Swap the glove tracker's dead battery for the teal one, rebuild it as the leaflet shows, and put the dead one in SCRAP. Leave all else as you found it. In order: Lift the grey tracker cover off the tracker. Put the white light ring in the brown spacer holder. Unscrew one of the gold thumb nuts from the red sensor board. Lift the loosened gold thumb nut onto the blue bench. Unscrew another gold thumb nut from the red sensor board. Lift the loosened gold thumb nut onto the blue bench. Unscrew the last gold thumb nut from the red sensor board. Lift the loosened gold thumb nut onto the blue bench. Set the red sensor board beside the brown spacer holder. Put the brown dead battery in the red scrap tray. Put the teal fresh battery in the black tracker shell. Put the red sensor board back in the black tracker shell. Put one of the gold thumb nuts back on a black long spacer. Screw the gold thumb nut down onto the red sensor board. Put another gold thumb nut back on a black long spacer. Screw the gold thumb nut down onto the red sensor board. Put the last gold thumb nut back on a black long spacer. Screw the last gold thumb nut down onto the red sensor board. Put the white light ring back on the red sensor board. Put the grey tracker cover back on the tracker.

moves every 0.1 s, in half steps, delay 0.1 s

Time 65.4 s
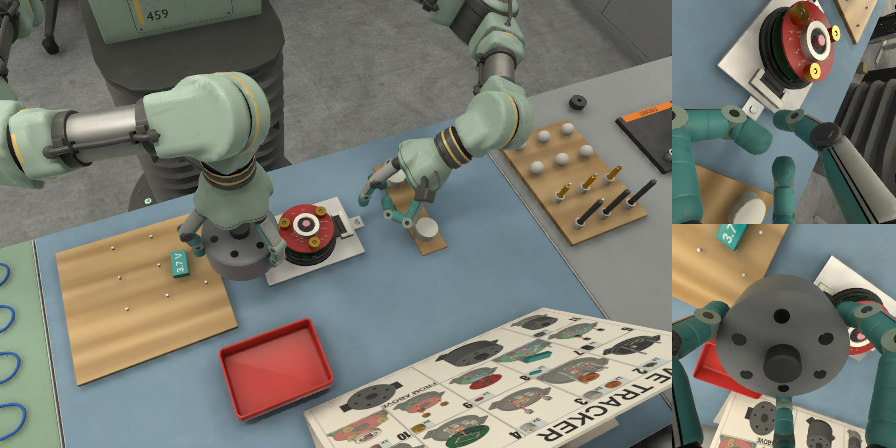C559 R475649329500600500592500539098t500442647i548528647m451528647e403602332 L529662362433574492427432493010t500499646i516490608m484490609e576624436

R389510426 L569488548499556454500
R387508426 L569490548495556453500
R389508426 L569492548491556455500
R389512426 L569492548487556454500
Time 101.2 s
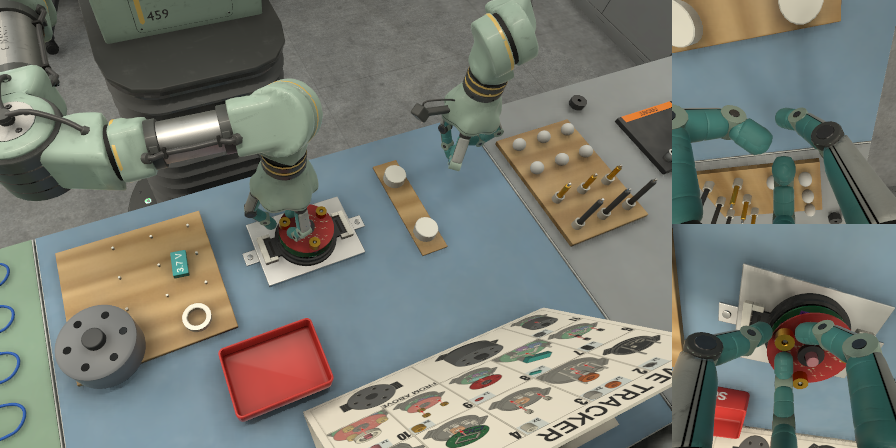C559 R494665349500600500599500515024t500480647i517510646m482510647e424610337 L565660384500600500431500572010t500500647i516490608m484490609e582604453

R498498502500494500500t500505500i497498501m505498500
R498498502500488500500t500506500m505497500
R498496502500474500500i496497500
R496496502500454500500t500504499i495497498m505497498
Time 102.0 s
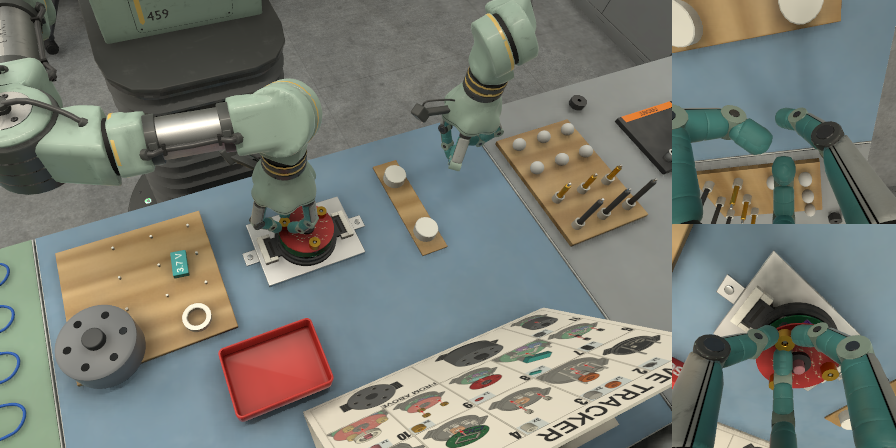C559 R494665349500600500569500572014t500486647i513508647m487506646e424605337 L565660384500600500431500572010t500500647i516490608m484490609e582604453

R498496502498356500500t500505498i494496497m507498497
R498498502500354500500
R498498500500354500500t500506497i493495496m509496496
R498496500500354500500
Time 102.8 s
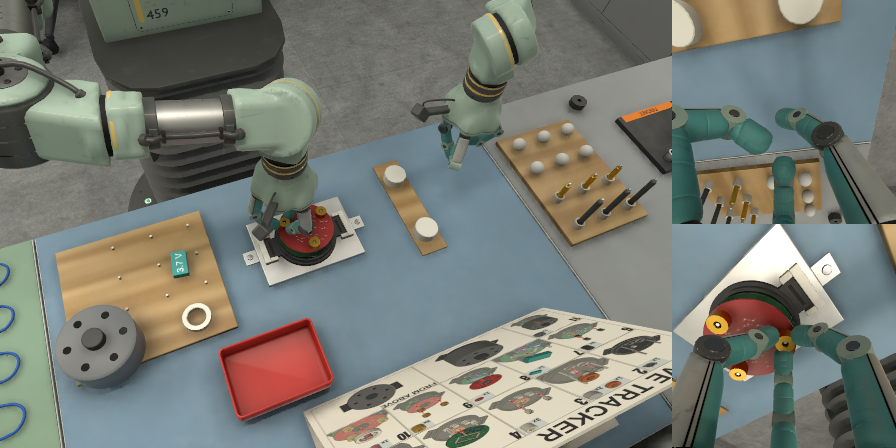C559 R494665349500600500417500555013t500486646i513508646m487507646e425595339 L565660384500600500431500572010t500500647i516490608m484490609e582603453

R498496500500354498500
R498496500500354498500m509497496
R496498502500356500500
R496498500500356500500t500504498i494495497
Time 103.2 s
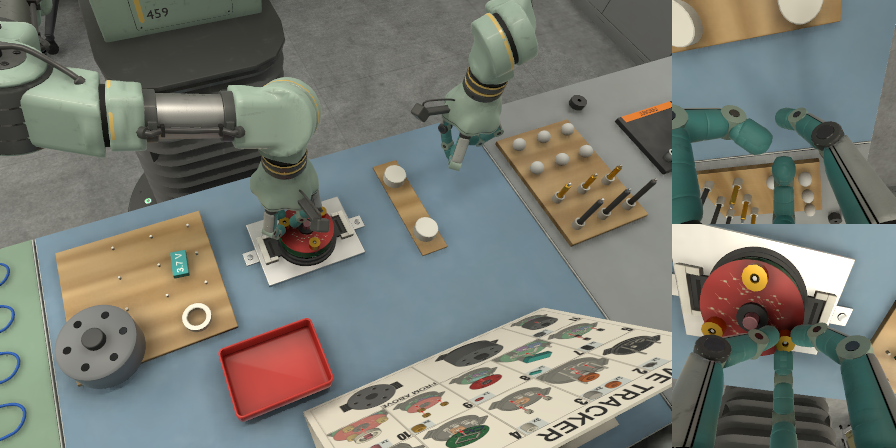C559 R494665349500600500404500471013t500486646i513508646m487507646e425592339 L565660384500600500431500572010t500500647i516490608m484490609e582603453

R498498500500356500500m508498496
R498496500500354500500i495496497
R498496500500354500500
R498496500500354500500i494496497m510497496e504498502
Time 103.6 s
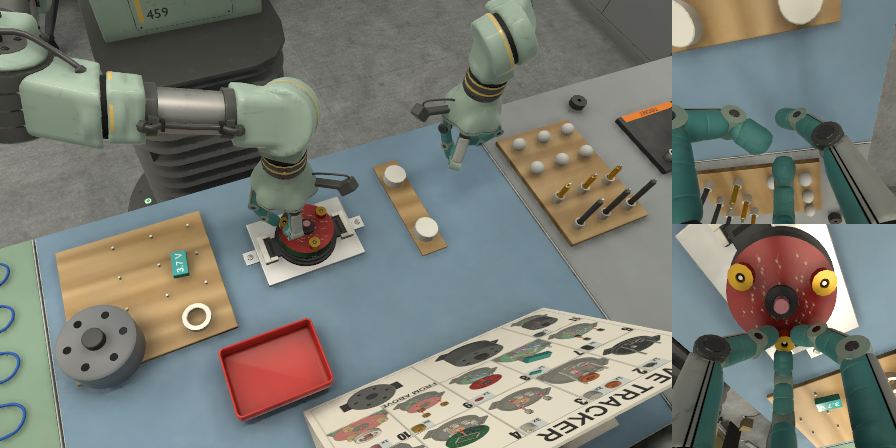C559 R494664349500600500461500408013t500486646i513508646m487507646e426588340 L565660384500600500431500572010t500500647i516490608m484490609e582603453

R498498500500356500500t500506497i492495496m511496495
R498498502500356500500t500507497m512496495
R498498502500356500500
R498498502500362500500m511497495
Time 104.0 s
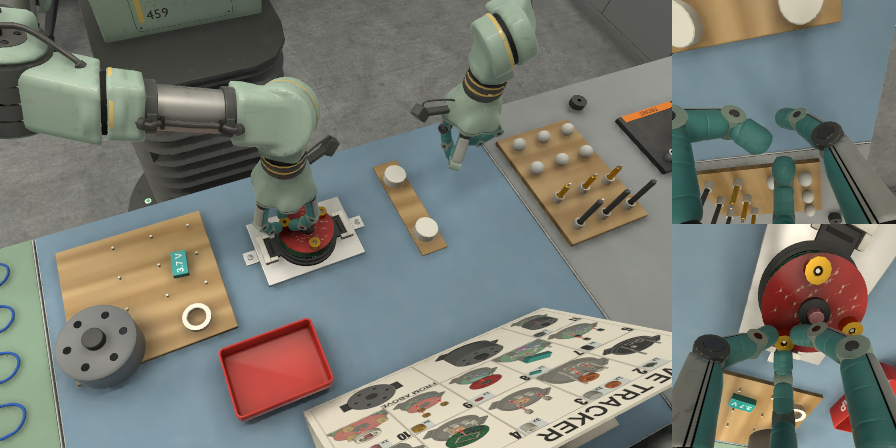C559 R494665349500600500535500406013t500486646i513507646m488506646e426588341 L565660384500600500431500572010t500500647i516490608m484490609e582603453

R498496500500402500500m510497495
hold
Rt500505498i493496497m509498496
R498498502m508498496
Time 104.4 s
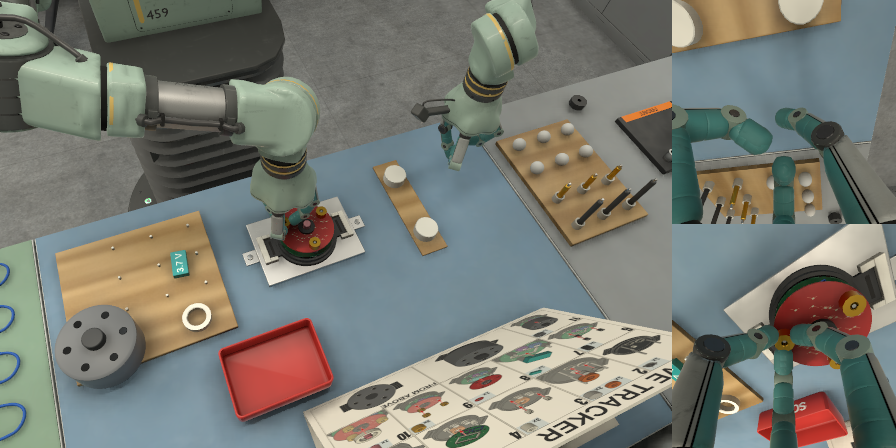C559 R494664349500600500578500437013t500486646i513507646m488506646e426586341 L565660384500600500431500572010t500500647i516490608m484490609e582603453

Ri493497497
R498496502t500504498i495498497m506499497
R498492502t500501499i498499499m502499499
R498488502500506500500t500499500i501500500m499500500
R498482502500526500500t500498500i502501500m498501500
R498478502500552500500t500497500i503501500m497502500
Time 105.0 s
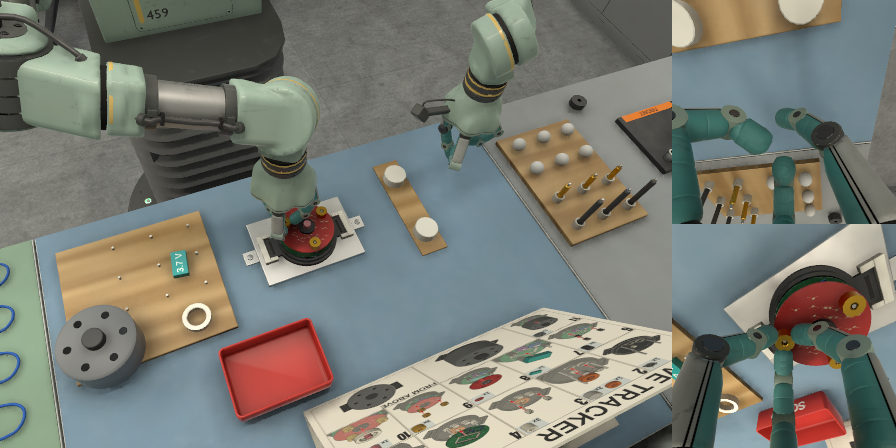C559 R494664349500600500577500436016t500484646i515508647m486507647e426586341 L565660384500600500431500572010t500500647i516490608m484490609e582603453

R498482502500588498500t500496500i503502500
R498488500500618498500m497502500
R496494500500636500500i501501500
R496496502500642500500
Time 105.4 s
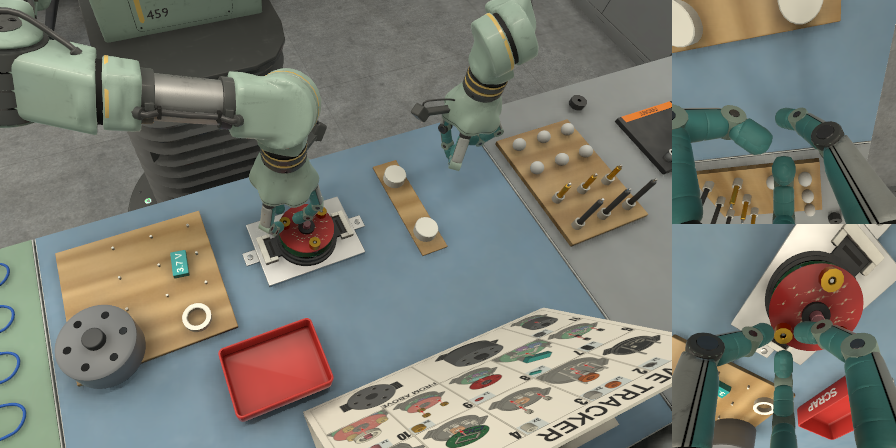C559 R494661349500600500532500405023t500480647i517509647m484509646e426585341 L565660384500600500431500572010t500500647i516490608m484490609e582603453

R498496502500644500500
R498498502500644500500m500501500
R498498502500644500500
R498498502500644500500
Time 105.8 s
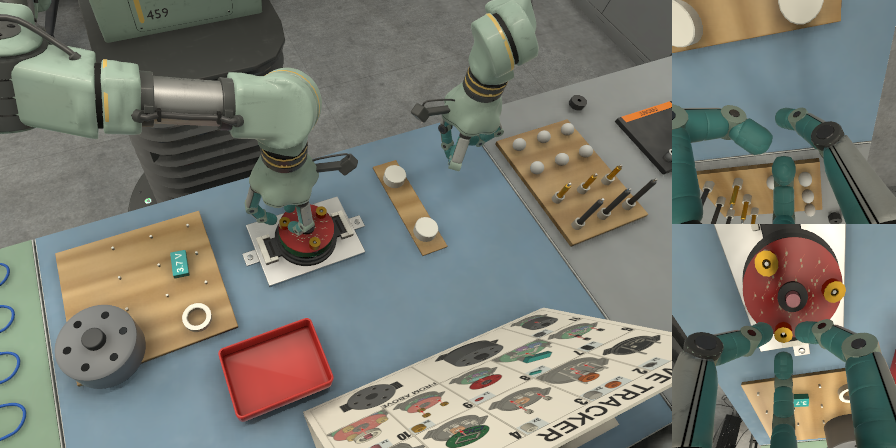C559 R494661349500600500449500414024t500480647i518509647m483510646e425587341 L565660384500600500431500572010t500500647i516490608m484490609e582603453

R498496502498646500500
R496498502498646500500
R496498502500644498500e501524494
R496498502500644498500
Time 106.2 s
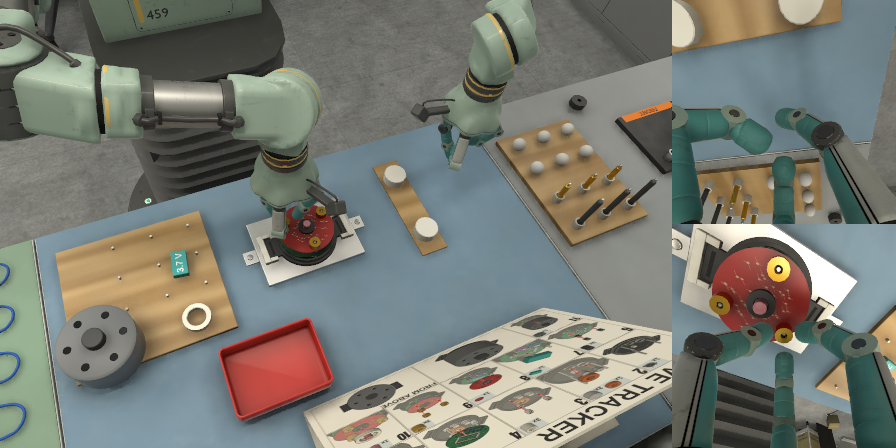C559 R494661349500600500401500484024t500480647i518509647m483510646e425589340 L565660384500600500431500572010t500500647i516490608m484490609e582603453

R498498500500644500500
R498498502500644500500
R498498502500644500500
R498496502500644500500
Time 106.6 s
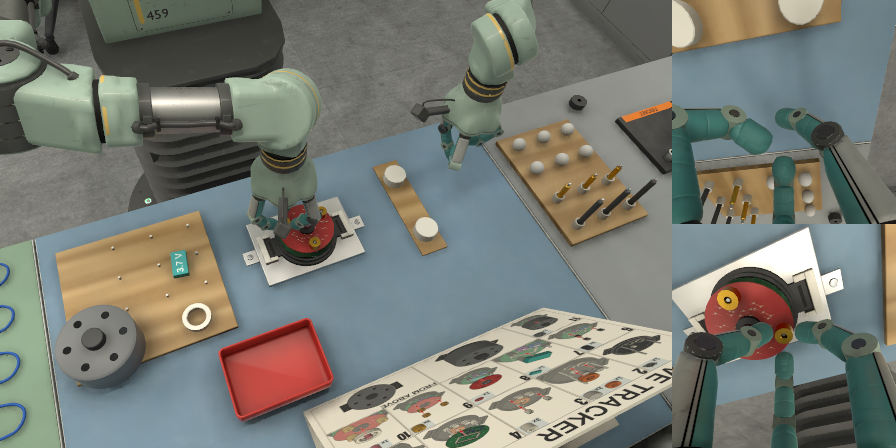C559 R494661349500600500417500556024t500480647i518509647m483510646e425592339 L565660384500600500431500572010t500500647i516490608m484490609e582603453

R498496502500646500500e504528496
R498498502500646500500
R496500502500644500500
R496502502500644500500
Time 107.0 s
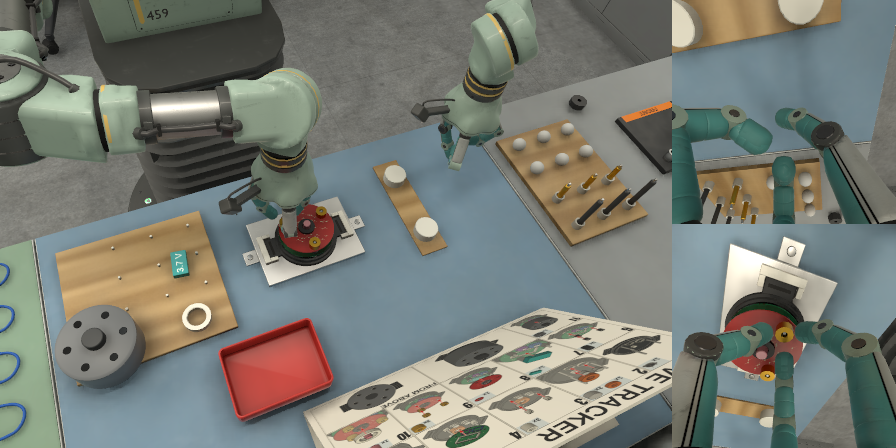C559 R494661349500600500502500600024t500480647i518509647m483510646e424597338 L565660384500600500431500572010t500500647i516490608m484490609e582604453

R498506500500644500500
R498512502500644500500
R498514502500644500500
R498514502500636500500e504550498
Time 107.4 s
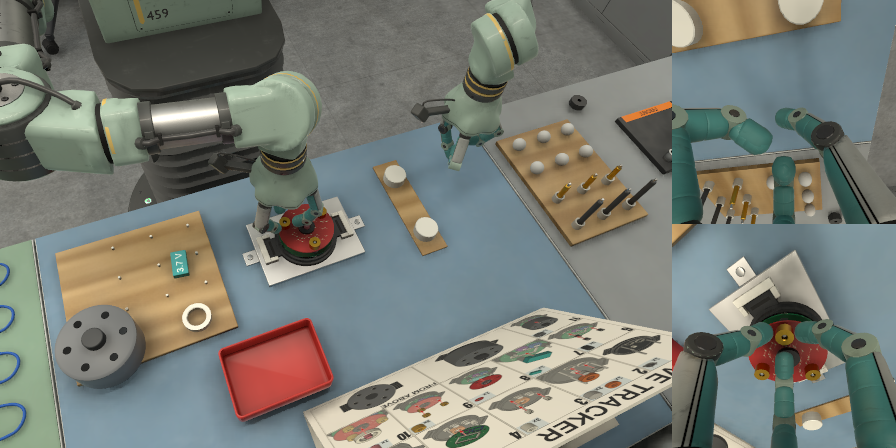C559 R494663349500600500577500563024t500480647i518509647m483510646e424603337 L565660384500600500431500572010t500500647i516490608m484490609e582603453

R498508500500596500500
R498504502500550500500
hold
hold
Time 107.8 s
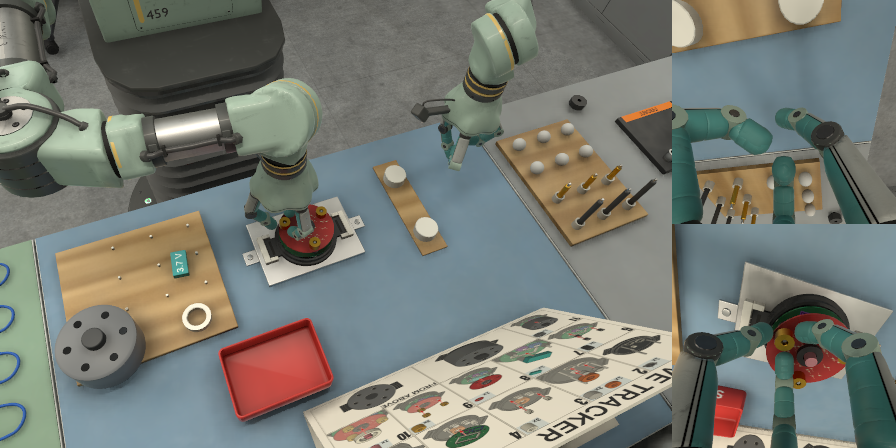C559 R494664349500600500599500515024t500480647i518509647m483510646e424608337 L565660384500600500431500572010t500500647i516490608m484490609e582603453

hold
R496498502500496500500t500504500i496498500m503498500
R496498502500490500500t500505500i495498500m504498500
R496498500500474500500m504498500
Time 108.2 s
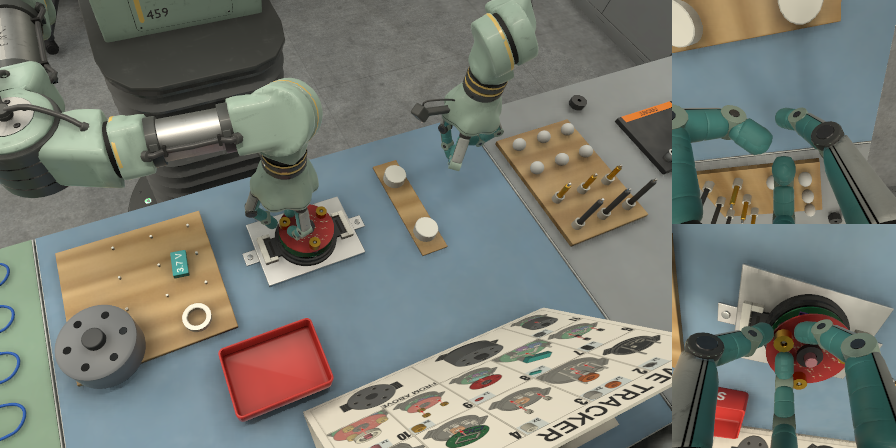C559 R494665349500600500599500516021t500482647i516509647m484510646e424608337 L565660384500600500431500572010t500500647i516490608m484490609e582603453

R498496500500454500500t500502499i497498498m503498499
R498496500500418500500t500505497i493496496m506496496
R498496500500384500500t500507496i491494494m509495495
R498496502500364500500t500507497i491494495
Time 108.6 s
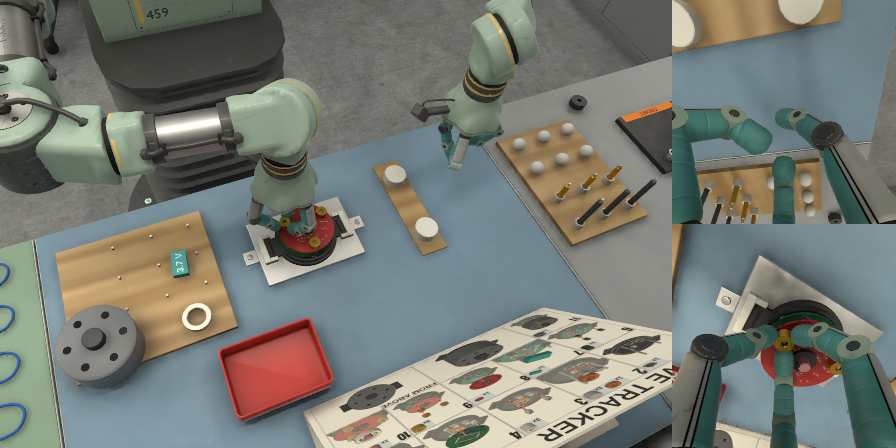C559 R494665349499600500583500557013t500485646i513508646m487507645e424605337 L565660384500600500431500572010t500500647i516490608m484490609e582603453

R498496500500356498500i491493495
R498496500500354498500t500507497i490492495m509496496
R496496500500354500500
R498496500500354500500m509497496
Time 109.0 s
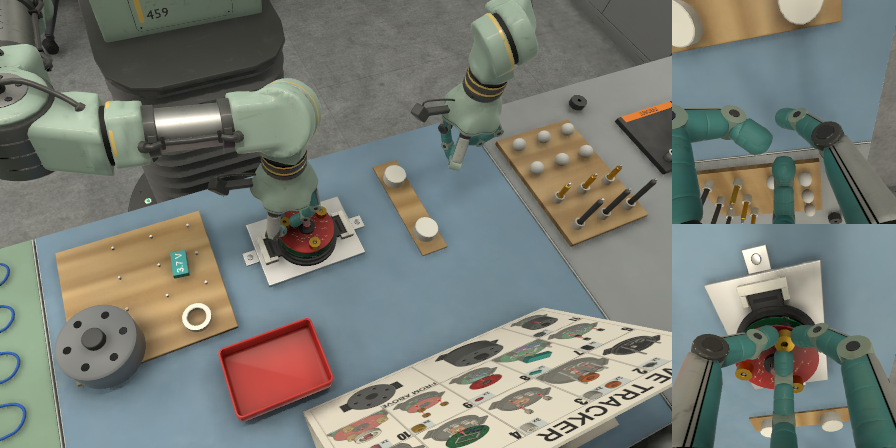C559 R494665349500600500510500600013t500486645i513508646m488507645e424599338 L565660384500600500431500572010t500500647i516490608m484490609e582603453

R498496500500354500500i491492494
R498496500500352500500
R498496500500352498500
R498498500500354498500
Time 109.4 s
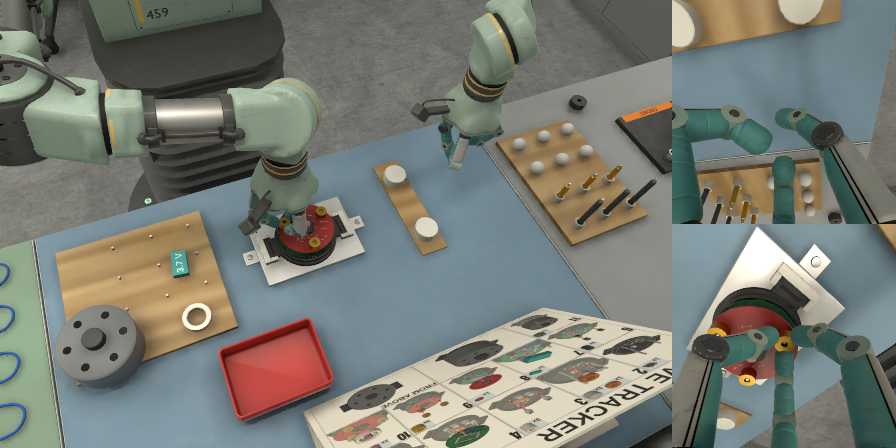C559 R494665349499600500437500578013t500486645i513508646m488507646e425596339 L565660384500600500431500572010t500500647i516490608m484490609e582603453

R498498500500354500500
R498498500500354500500
R498498500500352500500
R498496500500354498500
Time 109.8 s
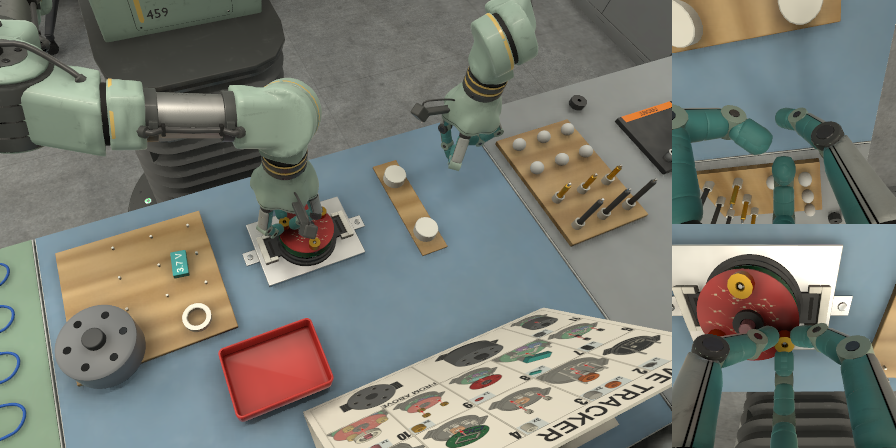C559 R494665349499600500401499490013t500486645i512508646m487507646e426591340 L565660384500600500431500572010t500500647i516490608m484490609e582603453

R498496500500354498500
R498496502500354500500
R500498502500360500500
R500498502500402500500i492491495m511497495
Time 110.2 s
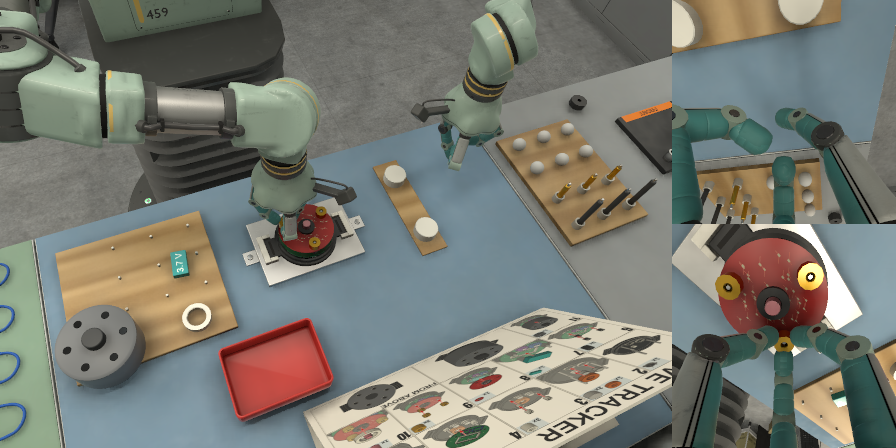C559 R494665349500600500444500417013t500486646i512508646m487507646e426588341 L565660384500600500431500572010t500500647i516490608m484490609e582603453

R500498500500450498500
R498496500
hold
hold
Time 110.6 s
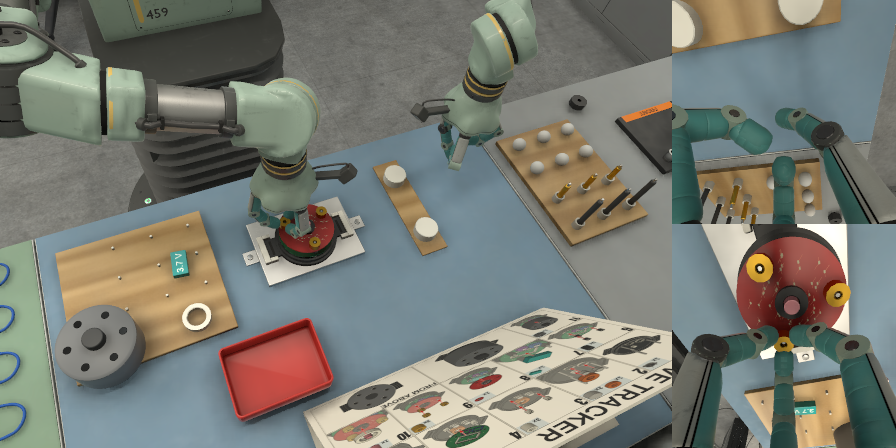C559 R494665349500600500464500407013t500486646i513507646m488507646e426588341 L565660384500600500431500572010t500500647i516490608m484490609e582603453

R500492500t500505498i493495497m508498497
R498488500498508500500t500502499i498498499m503499499
R498482502498528500500t500499500i501500500m499500500
R498478502500552500500t500498500i502501500m498501500
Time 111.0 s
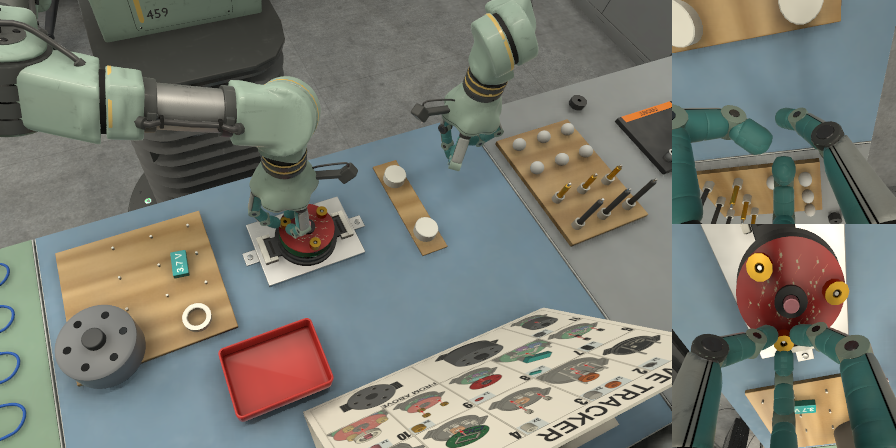C559 R494663349500600500459500409015t500484646i514507647m487507646e426587341 L565660384500600500431500572010t500500647i516490608m484490609e582603453

R498480502500588500500t500498500m497502500e498508498
R496486502500618500500t500498500i502502500
R496494502500638500500t500498500i502502500m498501500
R496496502500644500500t500498500m498501500
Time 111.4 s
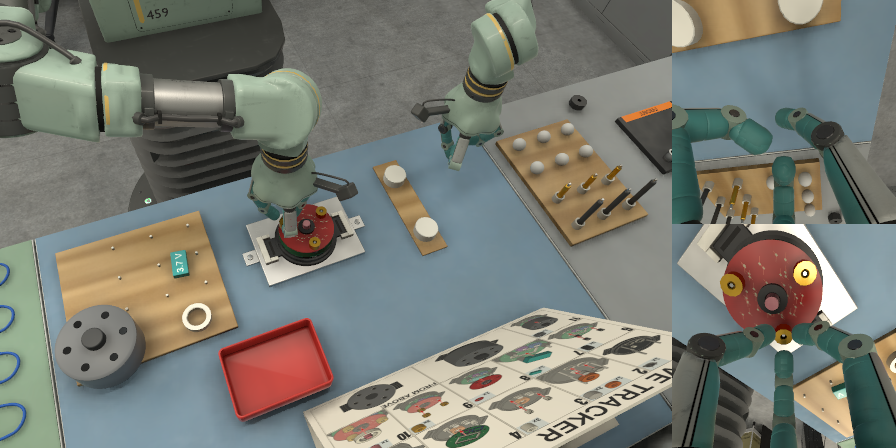C559 R494661349500600500413500450020t500482646i516509646m484509646e425588340 L565660384500600500431500572010t500500647i516490608m484490609e582603453

R498498502500646500500
R498498502500646500500i501501500
R498498502500646498500
R496498502500646500500
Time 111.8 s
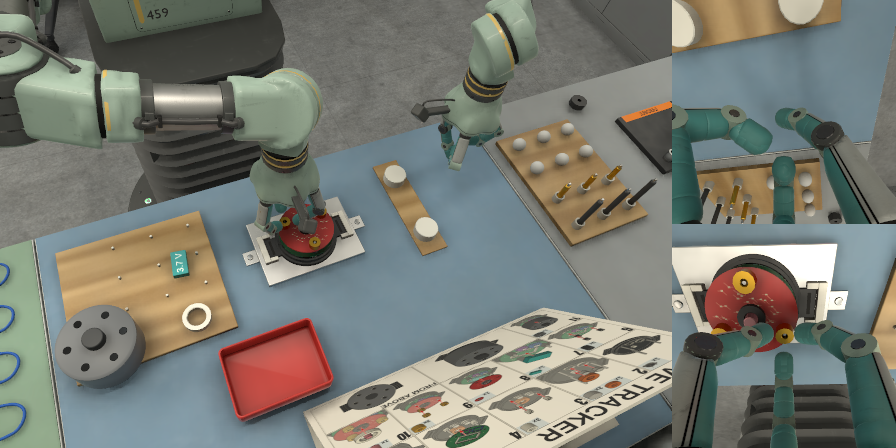C559 R494661349500600500403500525023t500481646i517510646m483510646e425590340 L565660384500600500431500572010t500500647i516490608m484490609e582603453

R496498502500646500500m500500501
R498498502500646500500
R498498502500648500500
R498498502500648500500
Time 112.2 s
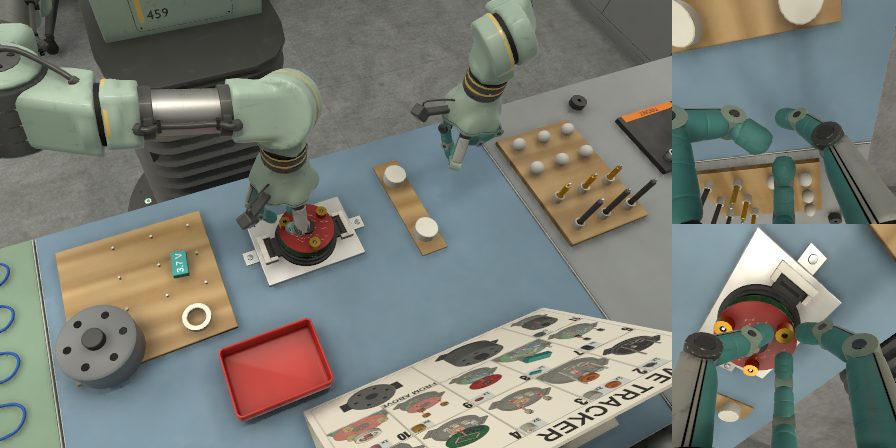C559 R494661349500600500468500595023t500481646i517510646m483510647e424594339 L565660384500600500431500572010t500500647i516490608m484490609e582603453

R496498502500646500500
R498500500498646500500e502534496
R498506502500646500500
R498512502500646500500
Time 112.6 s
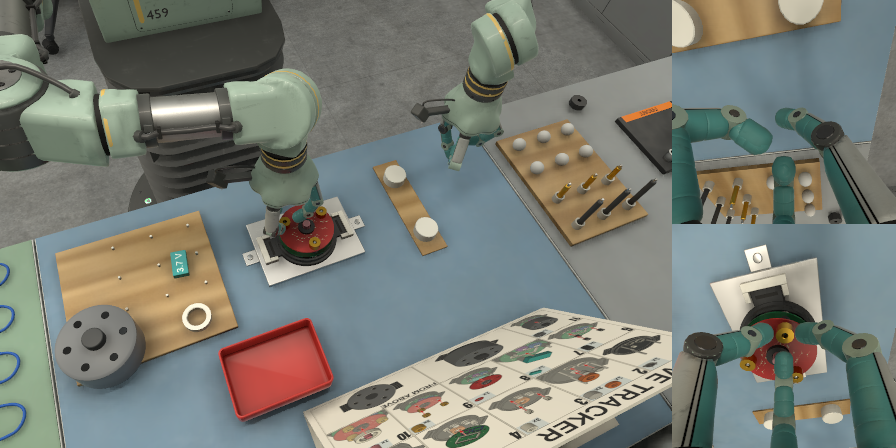C559 R494661349500600500543500590023t500481646i517510646m483510647e424597338 L565660384500600500431500572010t500500647i516490608m484490609e582603453

R498516502500646500500
R498514502500638500500
R498510502500598500500
hold
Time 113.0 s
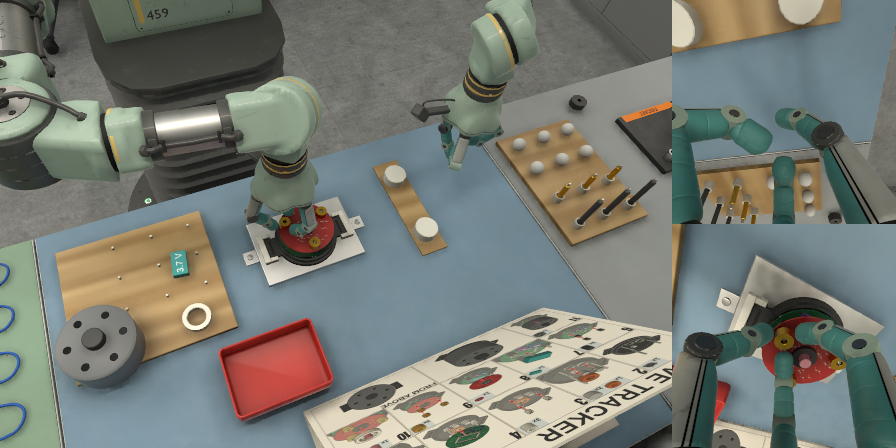C559 R494664349500600500598500521023t500481646i517510646m483510647e424606337 L565660384500600500431500572010t500500647i516490608m484490609e582603453

hold
hold
hold
R496496502500496500500t500503501i497498501m504498500
R496496502500490500500t500504501
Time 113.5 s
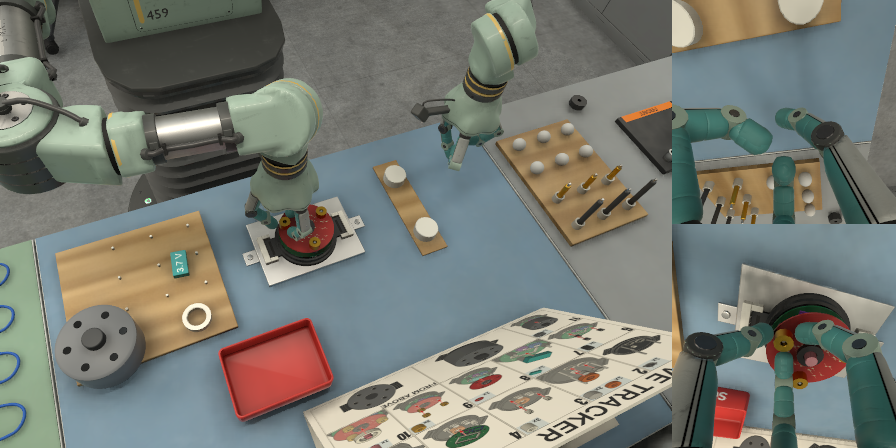C559 R494665349500600500599500514023t500481646i517510646m483510647e425606337 L565660384500600500431500572010t500500647i516490608m484490609e582603453

R496496502500474500500t500504500i496497500
R498498502500454500500t500503499i495497498m505497498
R498498500500418500500t500502500i498499500m502499500
R498498500500386500500i499499500
